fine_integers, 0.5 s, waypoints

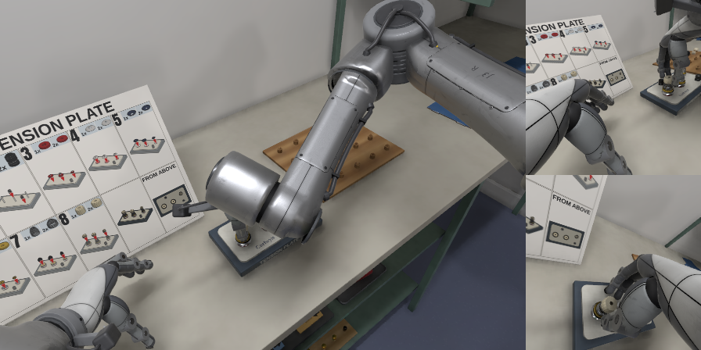R 546 -81 80, 0 0 -100, 77 -64 0, 36, tips 14 25 134, 26 77 136, 7 76 136, -11 44 68. L 532 128 78, -6 -46 -89, -91 40 -15, 104, tips 9 10 133, 25 -112 135, 6 -113 135, -11 -113 131. Base. Camera 189 160 601, 56 -47 -68, -67 -74 -4
54571,-8142,8016,-28467,-13264,14,3554,1435,2494,13421,2573,7719,13571,727,7617,13589,-1121,4385,6830,53211,12795,7799,14848,-23640,5247,10370,877,991,13309,2487,-11246,13485,647,-11256,13531,-1137,-11328,13127,0,0,0

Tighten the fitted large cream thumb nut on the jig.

54621,-8118,7977,-25900,-17715,-30,3613,1427,2463,13422,2567,7690,13568,724,7630,13586,-1121,4383,7142,53221,12811,7795,14865,-23656,5227,10370,877,991,13309,2492,-11246,13485,647,-11256,13531,-1140,-11329,13127,1,2,6
